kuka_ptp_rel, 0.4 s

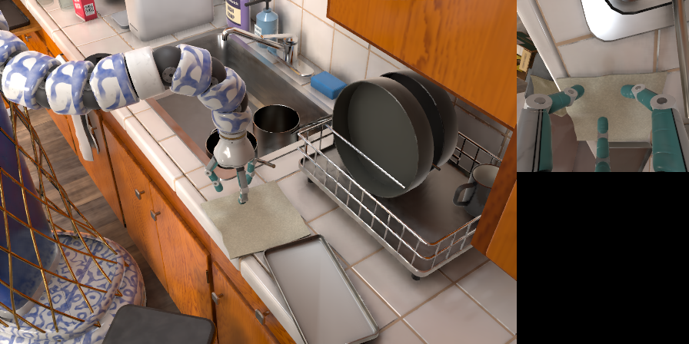R joints -36 6 28 19 51 -33 23, 712 -154 48, 3 -4 -100, 100 4 3, 62, tips 0 -39 147, 34 19 147, -33 19 147. Torso joints 871. Camera 949 -1081 964, -14 73 -67, 98 19 0

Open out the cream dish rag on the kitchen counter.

PTP_REL {A1 -1.34, A2 -0.03, A3 -0.50, A4 -0.17, A5 -1.30, A6 0.21, A7 -1.47}
GRIP(62.4)
